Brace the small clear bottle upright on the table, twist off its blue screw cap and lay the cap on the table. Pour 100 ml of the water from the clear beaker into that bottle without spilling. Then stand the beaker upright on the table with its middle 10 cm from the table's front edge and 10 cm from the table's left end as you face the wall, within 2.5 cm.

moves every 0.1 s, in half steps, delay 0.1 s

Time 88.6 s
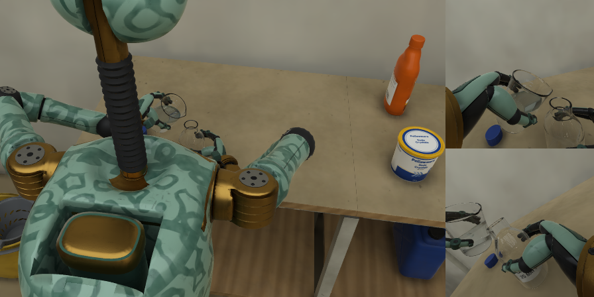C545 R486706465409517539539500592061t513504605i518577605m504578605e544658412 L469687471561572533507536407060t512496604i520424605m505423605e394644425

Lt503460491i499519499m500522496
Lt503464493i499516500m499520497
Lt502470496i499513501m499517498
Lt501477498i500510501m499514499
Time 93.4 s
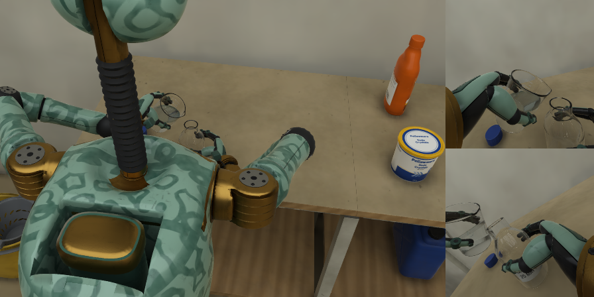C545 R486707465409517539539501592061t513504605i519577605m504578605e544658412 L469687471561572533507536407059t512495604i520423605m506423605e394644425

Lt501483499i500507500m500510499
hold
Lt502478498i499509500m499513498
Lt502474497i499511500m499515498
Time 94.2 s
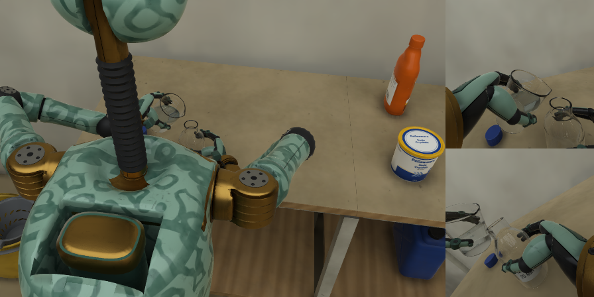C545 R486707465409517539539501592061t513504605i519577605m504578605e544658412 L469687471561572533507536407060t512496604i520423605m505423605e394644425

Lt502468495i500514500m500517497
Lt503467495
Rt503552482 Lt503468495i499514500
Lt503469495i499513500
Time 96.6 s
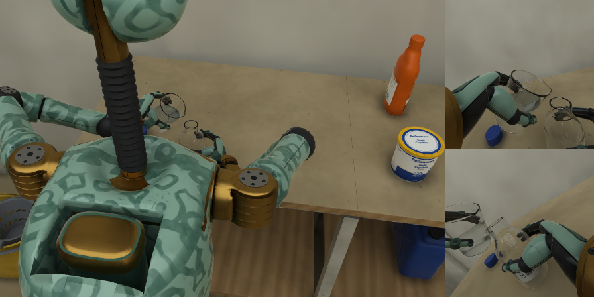C545 R486707465409517539539500592061t514504605i519577605m504578605e544658412 L469687471561572533507536407059t512496604i520424605m506423605e394644425

Lt503468494i499514500m499518497
Lt503469495m500517497
Lt502470496i500513500m500516498
Lt502472496i500512500m500515498
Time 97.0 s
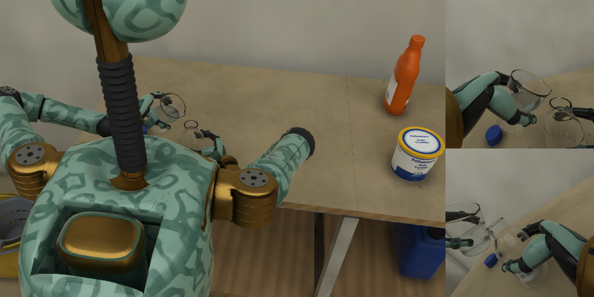C545 R486707465409517539539500592061t514504605i519577605m504578605e544658412 L469687471561572533507536407059t512495604i519424605m505423605e394644425

Lt502474497i500511500m500514498
Lt502475497i499510500
Lt502476498
Lt501477498i500509501m499513499
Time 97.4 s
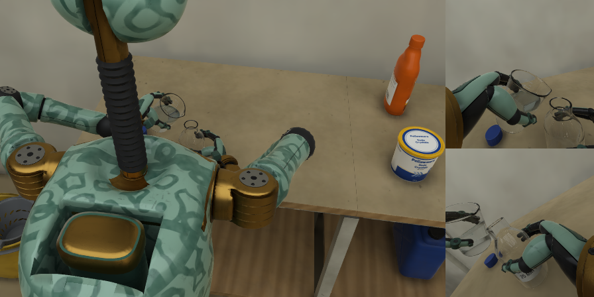C545 R486707465409517539539500592061t514504605i519577605m504578605e544658412 L469687471561572533507536407060t512496604i520424605m506423605e394644425

Lt501478498
Lt501477498
Lt502472497i499513500m500516498
Lt503467495i499515500m500518497
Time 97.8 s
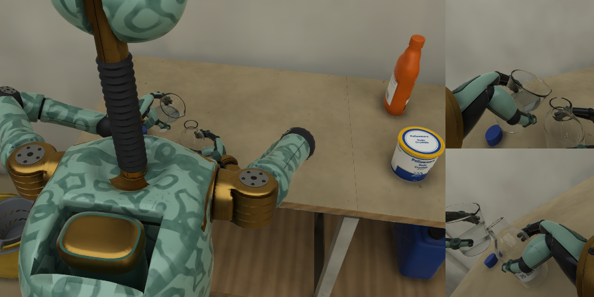C545 R486707465409517539539500592061t514504605i519577605m504578605e544658412 L469687471561572533507536407060t512496604i520423605m505423606e394644425

Lt503465494i499516500m500519497
Lt503466494
Lt503467494i499515500m499518497
hold
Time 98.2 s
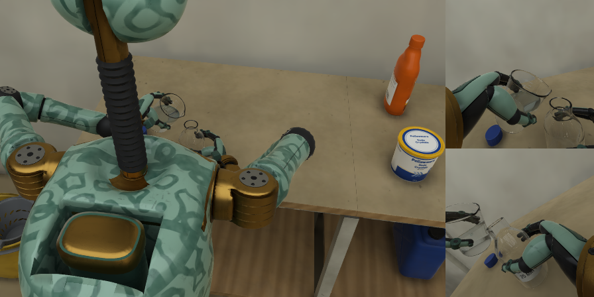C545 R486707465409517539539500592061t514504605i519577605m504578605e544658412 L469687471561572533507536407059t512496604i520424605m506423606e394644425

Lt503469495i499513500m499517497
Lt502471496m500516497
Lt502473496i500512500
Lt502474497i500511500m500515498
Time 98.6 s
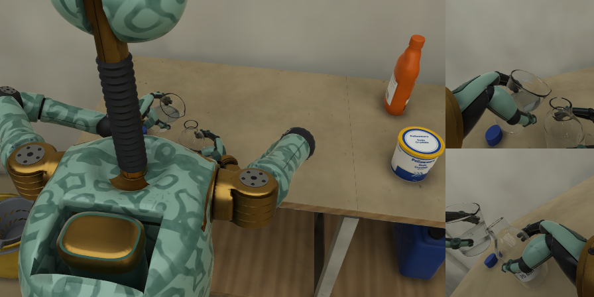C545 R486707465409517539539500592061t514504605i519577605m504578605e544658412 L469687471561572533507536407059t512496604i519424605m505423606e394644425

Lm500514498
Lt502475497i500510500m500513498
Lt502476498i500509501
Lt502477498
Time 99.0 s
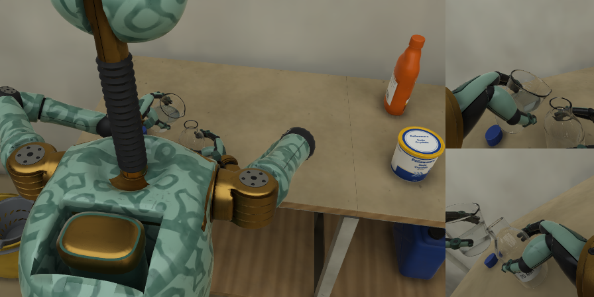C545 R486707465409517539539500592061t514504605i519577605m504578605e544658412 L469687471561572533507536407060t512496604i520424605m506423605e394644425

Rt504552482i498466494
Lt502475497i499511500
Lt503470496i499513500m499516498
Lt503468495i499514500m499517497
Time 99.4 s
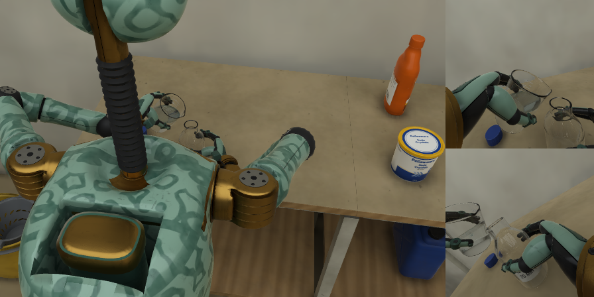C545 R486707465409517539539500592061t514504605i519577605m504578605e544658412 L469687471561572533507536407060t512496604i520423605m506423605e394644425

hold
Lt503470496i499513500
Lt503471496i499512500m500516498
Lt502472496i499511500m500515498
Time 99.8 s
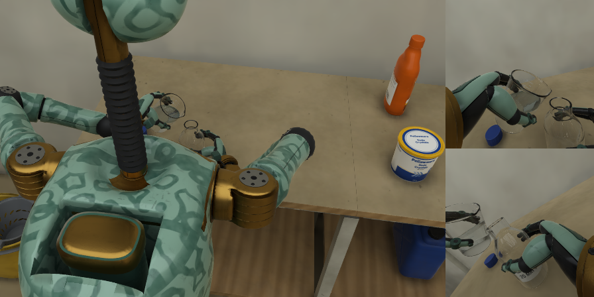C545 R486707465409517539539500592061t514504605i519577605m504578605e544658412 L469687471561572533507536407059t512496604i520424605m505423605e394644425

Lt502473497m500514498
Lt502474497i500510500
Lt502475497
Lt502476498m499513499
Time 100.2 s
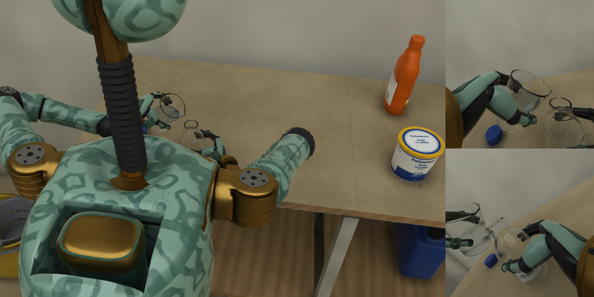C545 R486707465409517539539500592061t514504605i519577605m504578605e544658412 L469687471561572533507536407060t512496604i520424605m506423605e394644425

Li499509501
Lt502477498
Lt502478498
Lt502474497i500512500m500515498
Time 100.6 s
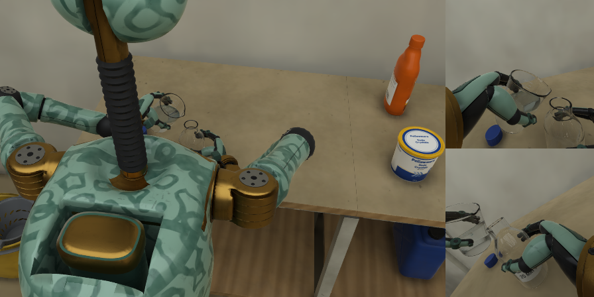C545 R486707465409517539539500592061t514504605i519577605m504578605e544658412 L469687471561572533507536407060t512496604i520423605m505423605e394644425

Lt502469495i500514500m500517497
Lt502467495i500515500m500518497
Lt502468495i499514500m500517497
Lt503470496i499513500m500516498
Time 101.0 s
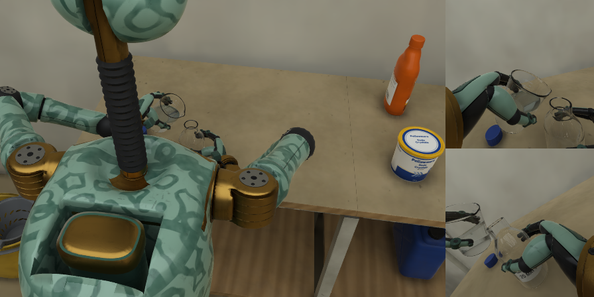C545 R486707465409517539539500592061t514504605i519577605m504578605e544658412 L469687471561572533507536407059t512496604i520424605m505423605e394644425

Lt503471496i499512500
Lt503472497i500511500m500515498
Lt503473497
Lt502474497m499514498
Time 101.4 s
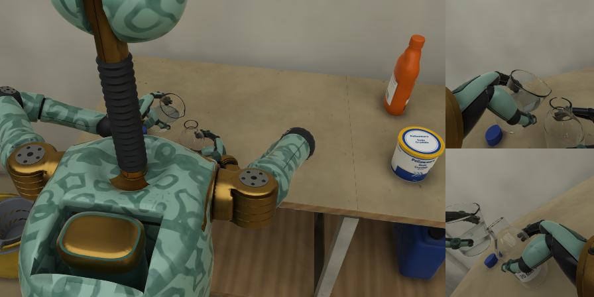C545 R486707465409517539539500592061t514504605i519577605m504578605e544658412 L469687471561572533507536407060t512496604i520424605m506423605e394644425

Li499510500m499514498
Lt502475497
hold
hold
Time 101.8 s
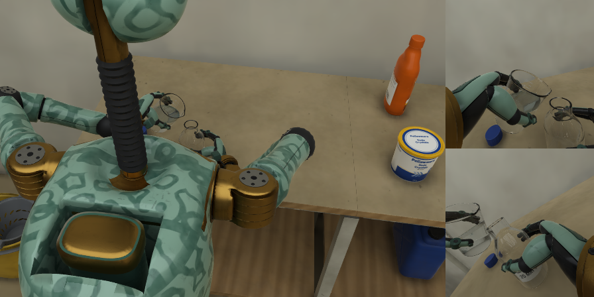C545 R486707465409517539539500592061t514504605i519577605m504578605e544658412 L469687471561572533507536407060t512496604i520424605m505423605e394644425

Lt502476498i500509501m500513499
Lt502477498
hold
Lt502474497i500511500m500514498
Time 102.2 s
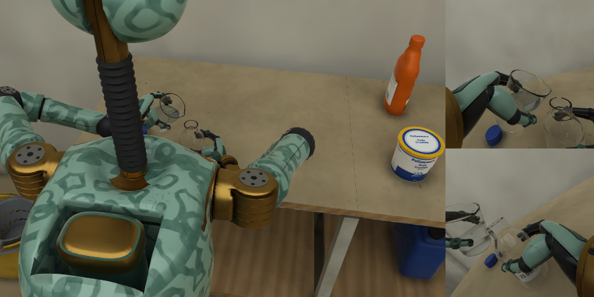C545 R486707465409517539539500592061t514504605i519577605m504578605e544658412 L469687471561572533507536407060t512496604i520423605m505423606e394644425

Lt502470496i499513500m500516497
Lt502469495i499514500m499517497
Li499513500
Lt502471496i499512500m499516498
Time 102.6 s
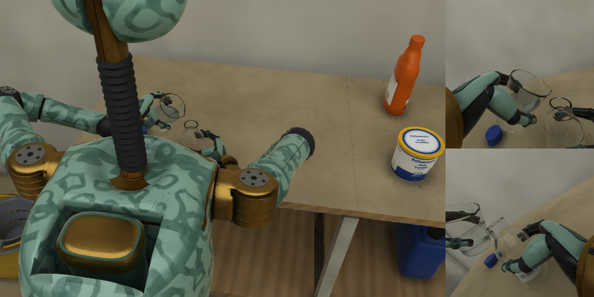C545 R486707465409517539539500592061t514504605i519577605m504578605e544658412 L469687471561572533507536407059t512496604i520424605m506423605e394644425

Lt502473497m500515498
Lt502474497i500511500m500514498
Lt502475497i500510500m500513498
Lt502476498
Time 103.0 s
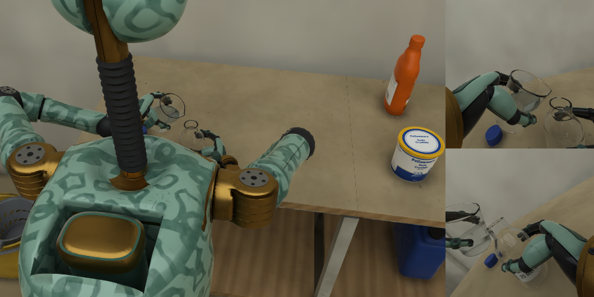C545 R486707465409517539539500592061t514504605i519577605m504578605e544658412 L469687471561572533507536407060t512496604i520424605m505423605e394644425

Li500509501
Lt502477498m500513498
Lt502478498
Lt502474497i499511500m500514498
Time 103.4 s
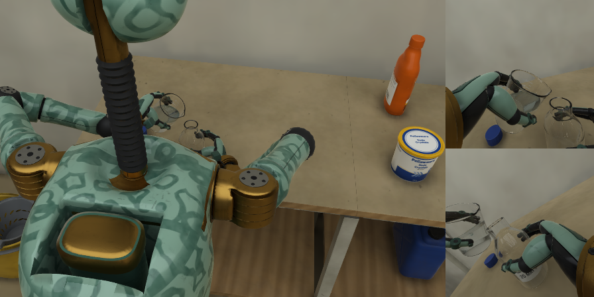C545 R486707465409517539539500592061t514504605i519577605m504578605e544658412 L469687471561572533507536407060t512496604i520423605m505423605e394644425

Lt503470496i499513500m500516498
Lt503468495i499514500m499517497
Lt503469495i499513500
Lt502470496i499512500m499516498
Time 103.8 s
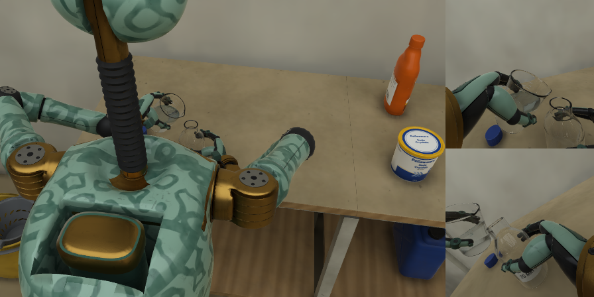C545 R486707465409517539539500592061t514504605i519577605m504578605e544658412 L469687471561572533507536407059t512496604i520424605m506423605e394644425

Lt502472496m500515498
Lt502473497i500511500
Lt502474497m500514498
Lt502475497i500510500
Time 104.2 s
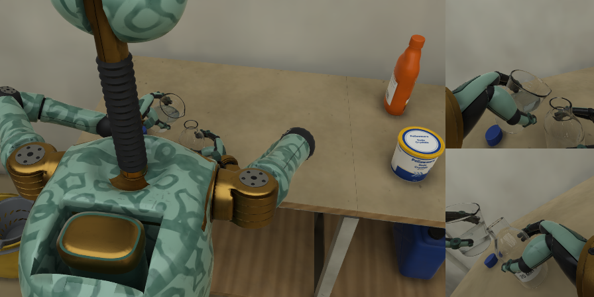C545 R486707465409517539539500592061t514504605i519577605m504578605e544658412 L469687471561572533507536407060t512496604i519424605m505423605e394644425

Lt502476498m500513499
Li500509501
Lt502477498
hold
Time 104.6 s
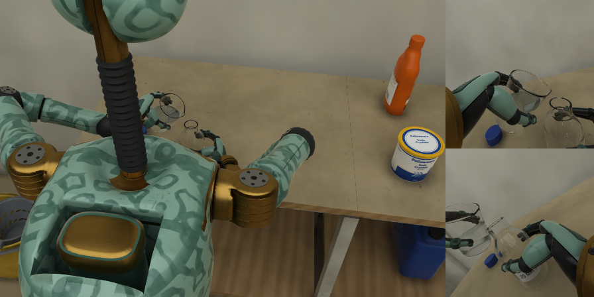C545 R486707465409517539539500592061t514504605i519577605m504578605e544658412 L469687471561572533507536407060t512496604i520424605m506423606e394644425

Lt502473497i499512501m499515498
Lt503468495i499515500m499517497
Lt503466494m499518497
Li499516500
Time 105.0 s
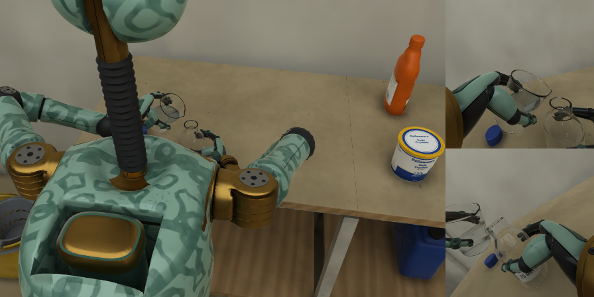C545 R486707465409517539539500592061t514504605i519577605m504578605e544658412 L469687471561572533507536407060t512496604i520424605m505423606e394644425

Lt503467494i499514500
Lt503468495m500517497
Lt503470496i499512500m500516498
Lt502472496m500515497
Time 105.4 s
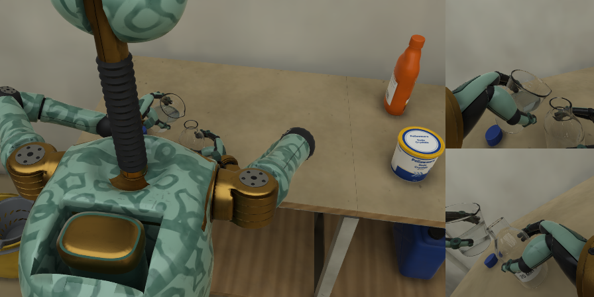C545 R486707465409517539539500592061t514504605i519577605m504578605e544658412 L469687471561572533507536407059t512496604i520424605m505423605e394644425

Lt502473497i500511500m500514498
Lt502474497
Lt502475497i500510500m500513498
Lt502476497
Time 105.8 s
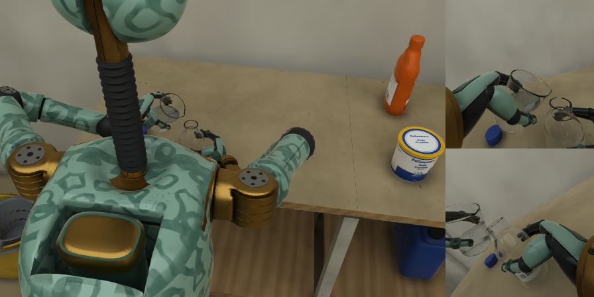C545 R486707465409517539539500592061t514504605i519577605m504578605e544658412 L469687471561572533507536407060t512496604i520424605m506423605e394644425

Lt502477498i499509500
Lt502478498m499513498
Lm499512499
Lt502479499i500508501
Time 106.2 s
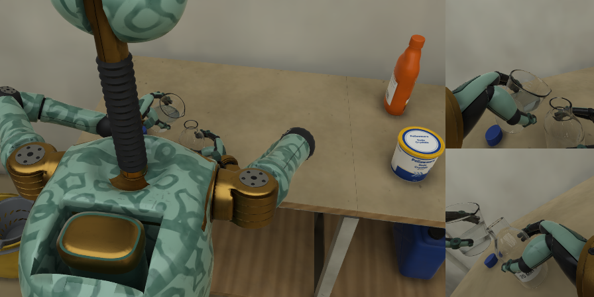C545 R486707465409517539539500592061t514504605i519577605m504578605e544658412 L469687471561572533507536407060t512496604i520424605m506423605e394644425

Lt502480499
Lt502478499i500509501
Lt502473497i499512500m500514498
Lt503467494i499515500m500517497
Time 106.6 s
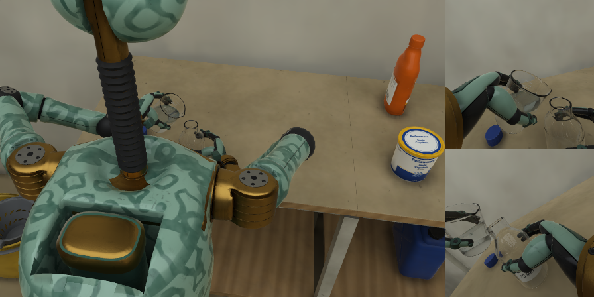C545 R486707465409517539539500592061t514504605i519577605m504578605e544658412 L469687471561572533507536407060t512496604i520423605m505423605e394644425

Lt503461491i499518499m500521496
hold
Lt503465493i499516500m499519497
Lt503468494i499514500m499517497
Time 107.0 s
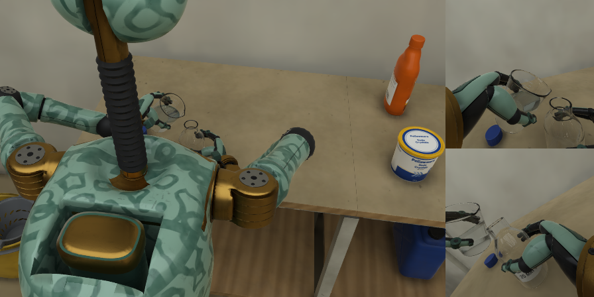C545 R486707465409517539539500592061t514504605i519577605m504578605e544658412 L469687471561572533507536407059t512495604i520424605m506423605e394644425

Lt502473496i499511500m499515498
Lt502479499i500508501m500512499
Lt501484499i500506500m500510499
Lt501486500i500505501m500508500
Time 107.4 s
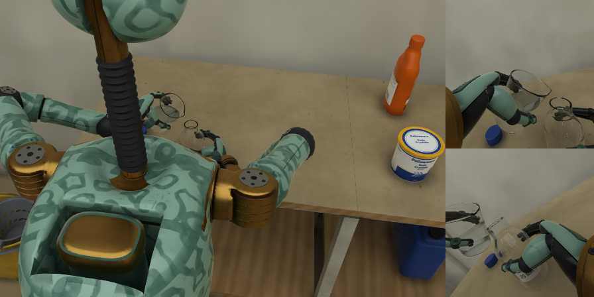C545 R486707465409517539539500592061t514504605i519577605m504578605e544658412 L469687471561572533507536407060t512495604i520424605m505423605e394644425

Lt501482499i500507500m500510499
Lt502475498i500510501m500513499
Lt503467494i499515500m499518497
Lt503463493i499517500m499520497
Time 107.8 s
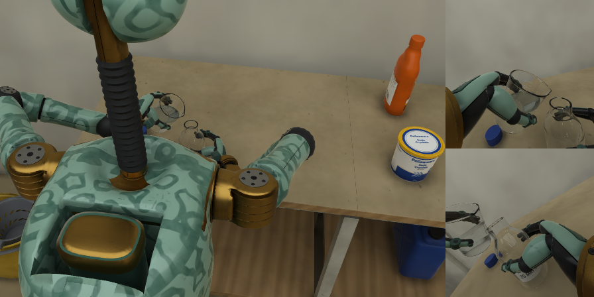C545 R486707465409517539539500592061t514504605i519577605m504578605e544658412 L469687471561572533507536407060t512496604i520424605m506423606e394644425

hold
Lt503466494i499515500m500518497
Lt503468494i499514500m500517497
Lt502470495i500513500m500516497
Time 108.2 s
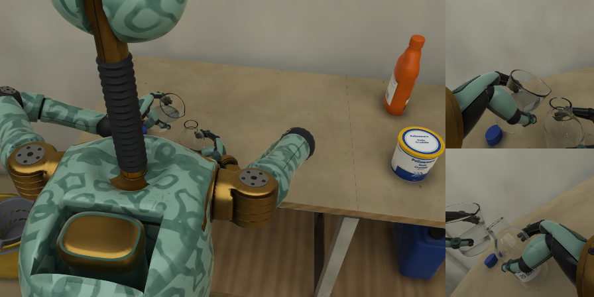C545 R486707465409517539539500592061t514504605i519577605m504578605e544658412 L469687471561572533507536407059t512495604i520424605m505423606e394644425

Lt502472496i500512500m500515498
Rt502552482 Lt502474497i500511500m500514498
Lt502476497i499509500m499513498
Lt502478498m499512498
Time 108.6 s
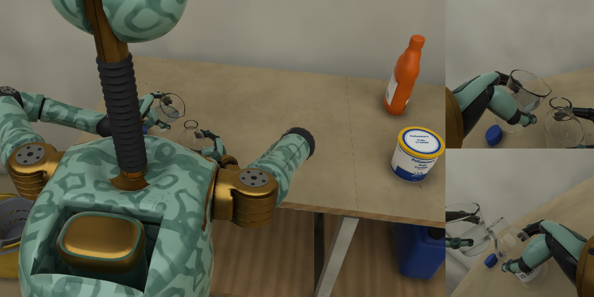C545 R486707465409517539539500592061t514504605i519577605m504578605e544658412 L469687471561572533507536407059t512495604i520424605m506423606e394644425

hold
Lt502480499i500508501m500512499
Lm500511499
hold
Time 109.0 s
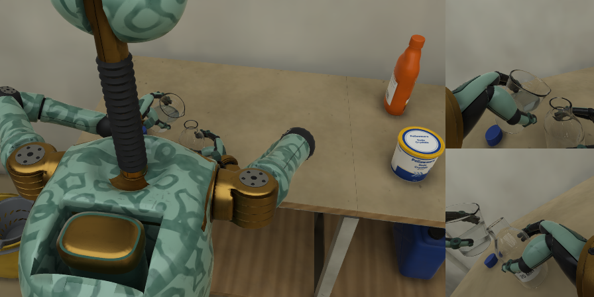C545 R486707465409517539539500592061t514504605i519577605m504578605e544658412 L469687471561572533507536407060t512496604i519423605m505423605e394644425

Lt502474497i500511500m500514498
Lt502467494i500514500m500517497
Lt503464493i499516500m500519497
Lt502465494i499515500
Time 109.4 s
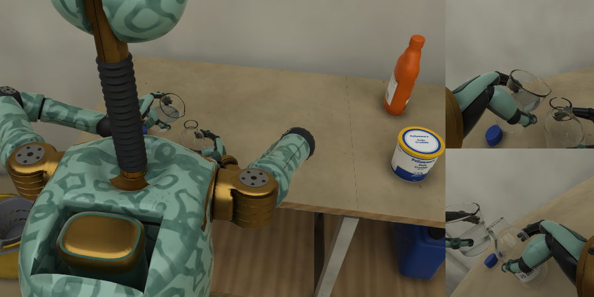C545 R486707465409517539539500592061t514504605i519577605m504578605e544658412 L469687471561572533507536407059t512496604i520424605m506423605e394644425

Lt503468494i499514500m499517497
Lt502471496i499512501m499516498
Lt502473496i499511500m499515498
Lt502476497i500510500m500514498
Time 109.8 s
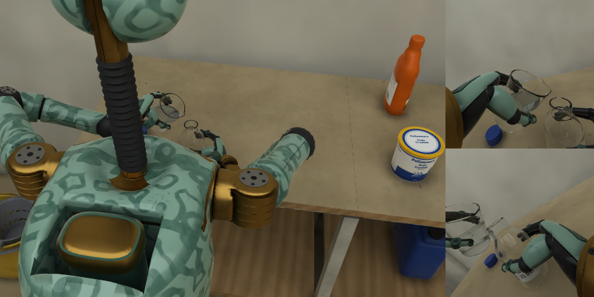C545 R486707465409517539539500592061t514504605i519577605m504578605e544658412 L469687471561572533507536407059t512495604i520424605m506423605e394644425

hold
Lt502476498m500513499
Lt502478498i500509501
Lt502479499i499508501m499512499
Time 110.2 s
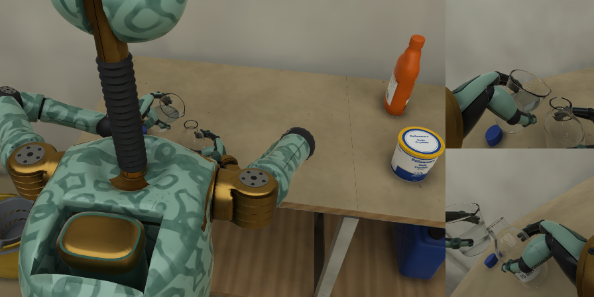C545 R486707465409517539539500592061t514504605i519577605m504578605e544658412 L469687471561572533507536407059t512496604i520424605m506423605e394644425

hold
Lt502475497i499510500m499513498
Lt503469495i500513500m500516497
L501500498501500503500t504461491i499518499m500520496
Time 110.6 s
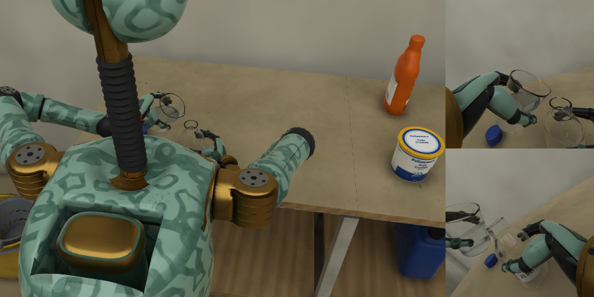C545 R486707465409517539539500592061t514504605i519577605m504578605e544658412 L469687471561572533507536407060t512496604i519423605m505423606e394644425

L503500497501498509500t503463492i499517500
L506498496503496516500t503466493i499515500m499518497
L508498496505496521500t503470495i500513500m499517497
L508498496505494523500t502474497i500511501m500514498
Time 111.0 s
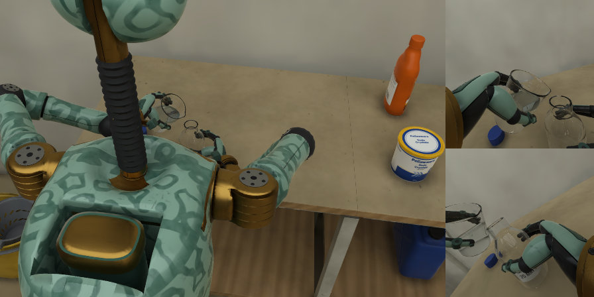C545 R486707465409517539539500592061t514504605i519577605m504578605e544658412 L469687471556575534506538408059t512495604i519424605m505423605e396643426

L508498494505494523500t502479499i500508501m500512499
L510500495505494523500t501483499i500506501m500510499
L508498496505494521500t501483499
L508498496504496518500t502477498i500510501m500513499
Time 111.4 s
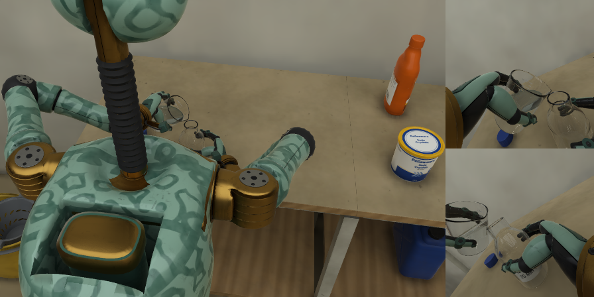C545 R486707465409517539539500592061t514504605i519577605m504578605e544658412 L471688471541582539503542409060t512496604i520423605m505423606e403640430

L505496498503498516500t502468495i499515500m500517497
L501496496504500514500t503463492i499517499m499520496e511496504
L499496496505500510500t503462492i499517499
L501496498504500508500t503464493i499515500m499518497
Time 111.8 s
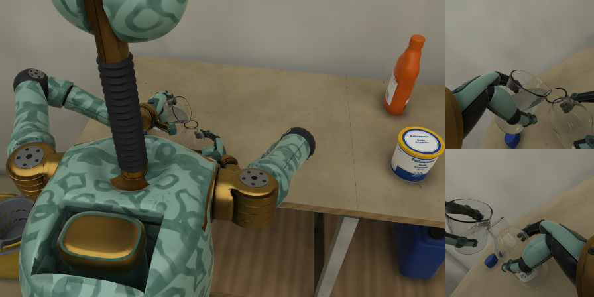C545 R486707465409517539539500592061t514504605i519577605m504578605e544658412 L471687471529586542499545411059t512496604i520425605m506424605e407638431

L501496498502500505500t502469495i500513500m500516497
L501496496502500505500t502474497i500510501m500514498
L501496496502500505500t501477498i500509501m500512499
L501496498502500505500t501479499i500508501m500511499
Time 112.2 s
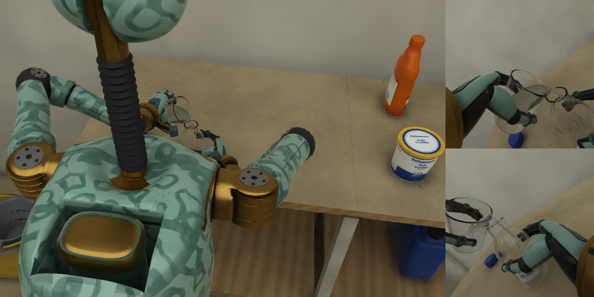C545 R486707465409517539539500592061t514504605i519577605m504578605e544658412 L471687471525586544497547412059t512495604i520424605m506424605e409637432

L501496498502500507500t501479498
L501496496502500507500t502474497i499511500m499514498
L501498496502500505500t502466494i499515500m499518497
L501498496502500505500t503464493i499517500m499519497
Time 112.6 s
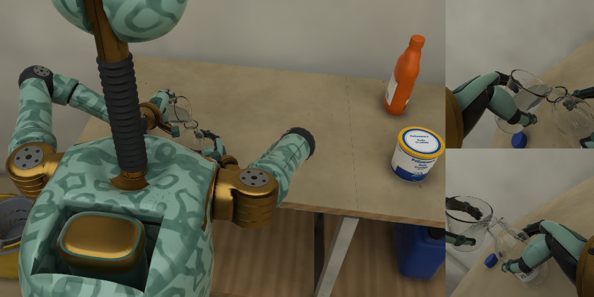C545 R486707465409517539539500592061t514504605i519577605m504578605e544658412 L471686471521586546495548412060t512496604i520423605m506423606e410636432

L501496496502500505500t503465494i499515500
L501496496502500505500t502467494i499514500m500517497
L501498498502500507500t502469495i499513500m500516497
L501496498502500507500t502471495i500512500
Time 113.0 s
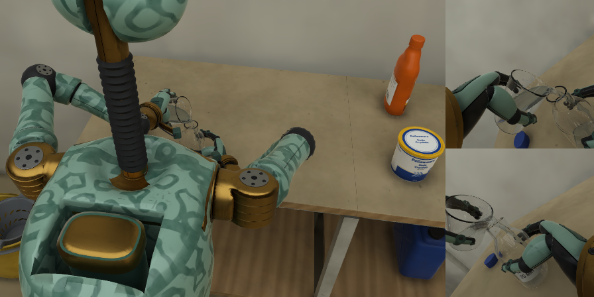C545 R486707465409517539539500592061t514504605i519577605m504578605e544658412 L472686471518586547493549413059t512495604i519424605m505424606e412635432

L501496496502500505500t502472496m499515498
L501496496502500505500t502474497i500511500m499514498
L501498496502500505500t501476497i499509500m499513498
L501498496502500505500t501478498m500512498
